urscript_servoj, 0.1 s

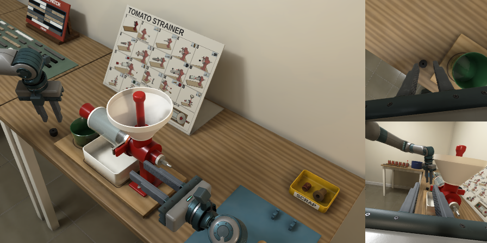R joints 17 30 -15 117 -68 65 -55, 487 -53 218, 0 100 -1, 100 0 0, 35. L joints 73 70 -82 119 67 -86 92, 534 438 86, 18 16 -97, 66 -76 0, 38. Torso joints 702. Base. Camera 93 -508 888, 58 49 -65, 65 -76 2
servoj([0.3028, 0.5167, -0.2616, 2.0389, -1.1937, 1.1341, -0.9533]) # right
rq_move(186) # right
servoj([1.2702, 1.2156, -1.4317, 2.0831, 1.1625, -1.5030, 1.5983]) # left
rq_move(180) # left
set_torso([0.702])
set_base([0.000, 0.000, 0.0000])

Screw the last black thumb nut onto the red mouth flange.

servoj([0.3029, 0.5163, -0.2618, 2.0373, -1.1940, 1.1342, -0.9540]) # right
servoj([1.1951, 1.2672, -1.4770, 2.1855, 0.9438, -1.4164, 1.5917]) # left
set_base([0.000, 0.000, 0.0002])
